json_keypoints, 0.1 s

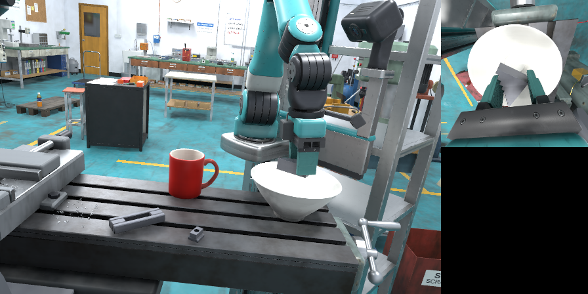R 433 205 1189, -8 6 -99, 62 78 0, 45. Camera 1008 551 1417, -66 -68 -31, -74 67 9
{"arm": {"points": [443.1, 197.8, 1308.0, 413.0, 179.9, 1188.7, 453.7, 230.8, 1188.6]}}

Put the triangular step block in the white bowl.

{"arm": {"points": [444.5, 198.2, 1304.1, 417.4, 184.0, 1184.8, 451.8, 227.2, 1184.6]}}
